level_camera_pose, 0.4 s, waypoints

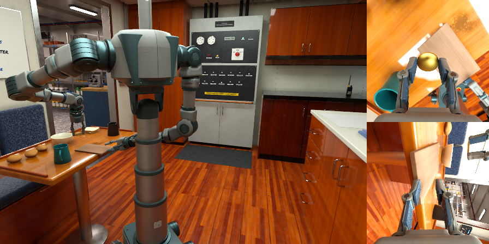R -454 493 1282, -91 31 28, -29 -95 9, 30. L -633 403 1289, -13 96 24, 87 0 49, 42. Base. Camera 1270, 0 25 97, 100 0 0
R387623570409531528471405509030 L342601572487596524587500549042 B500500500

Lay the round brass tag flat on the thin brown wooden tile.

R374624575409531528471405510030 L342601572487596524587500548037
